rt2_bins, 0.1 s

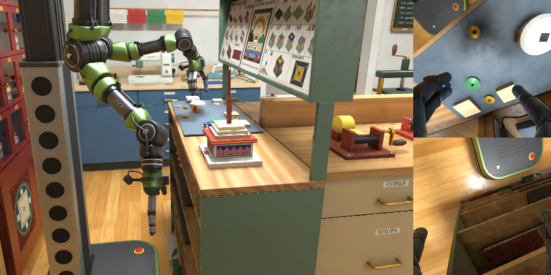R 228 -387 745, 8 20 -98, 19 96 21, 126, tips 0 -88 137, 12 87 138, -12 87 138. L 458 224 999, 15 -13 -98, 61 79 -1, 91, tips 0 55 146, 12 -53 147, -12 -53 146. Base. Camera 202 -1360 1277, 17 94 -30, 98 -18 1

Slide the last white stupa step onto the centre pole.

0 128 128 128 128 128 128 0 128 128 128 128 128 128 128 128 128 129 147 126 128 128 140 72 128 128 128 128 128 128 128 128 128 128 128 128
